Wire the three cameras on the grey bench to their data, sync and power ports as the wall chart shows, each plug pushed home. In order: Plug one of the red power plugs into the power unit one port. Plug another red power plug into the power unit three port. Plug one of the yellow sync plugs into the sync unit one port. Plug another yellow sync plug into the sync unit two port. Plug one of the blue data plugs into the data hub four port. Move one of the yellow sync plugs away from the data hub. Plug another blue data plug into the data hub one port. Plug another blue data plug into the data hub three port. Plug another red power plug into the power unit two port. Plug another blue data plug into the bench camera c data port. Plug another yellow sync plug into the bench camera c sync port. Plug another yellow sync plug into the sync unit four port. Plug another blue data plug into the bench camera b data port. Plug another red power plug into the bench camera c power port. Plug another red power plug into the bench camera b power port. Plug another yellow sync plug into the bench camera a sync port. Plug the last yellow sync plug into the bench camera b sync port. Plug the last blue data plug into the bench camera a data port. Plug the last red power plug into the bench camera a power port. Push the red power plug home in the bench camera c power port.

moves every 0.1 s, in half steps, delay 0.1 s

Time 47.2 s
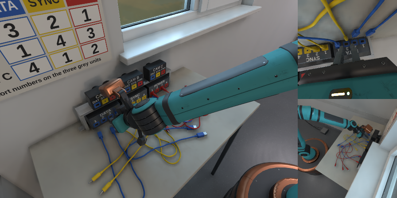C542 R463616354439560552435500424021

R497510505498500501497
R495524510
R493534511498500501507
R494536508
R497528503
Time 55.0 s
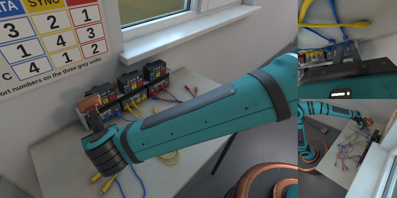C542 R452616338460561568414500450024

hold
hold
R502500499
R497510505502502499500
R493522511
R493532511502504499500
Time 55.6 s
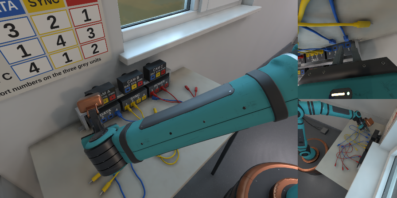C542 R452617338461561569413500450024

R495534510
R499528504
R501520502
R502512499
hold
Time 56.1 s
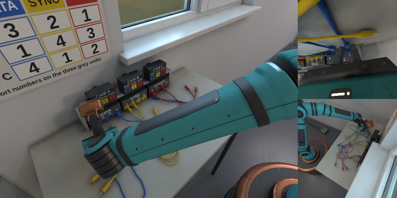C542 R450623340462560570412501452024

hold
hold
hold
R502496499501500502476
hold
hold
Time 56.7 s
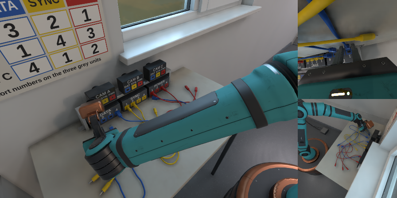C542 R450624340462560570412500452014

hold
R502486499500498500500
R502466499500494500500
R504450501500484500500
R504444501500470500500
